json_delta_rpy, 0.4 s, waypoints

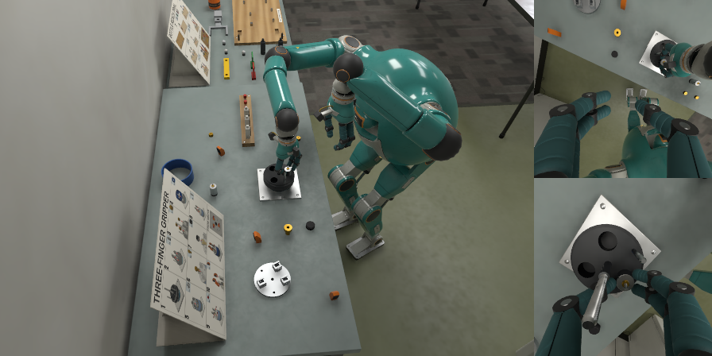R 514 61 84, -6 0 -100, -94 -34 5, 21, tips 0 -18 144, 12 21 146, -12 19 146. L 458 218 344, 0 0 -100, 0 -100 0, 33, tips 0 26 145, 12 -25 147, -12 -25 147. Base. Camera 1008 862 1153, -29 -57 -77, -89 46 0

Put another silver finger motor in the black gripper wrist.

{"right": {"position": {"x": -3.2, "y": -3.9, "z": 74.0}, "rotation": {"roll": 0.1, "pitch": -0.1, "yaw": -2.0}, "grip": 0.19, "thumb": {"thumb_x": 0.0, "thumb_y": -3.9, "thumb_z": 1.0}, "index": {"index_x": 0.0, "index_y": 0.8, "index_z": 1.3}, "middle": {"middle_x": 0.0, "middle_y": 1.9, "middle_z": 0.9}}, "left": {"position": {"x": -0.2, "y": 0.0, "z": 0.2}, "grip": 0.27, "thumb": {"thumb_x": 0.0, "thumb_y": 0.0, "thumb_z": -0.1}, "index": {"index_x": 0.0, "index_y": -0.4, "index_z": 0.1}, "middle": {"middle_x": 0.0, "middle_y": -0.4, "middle_z": 0.1}}}
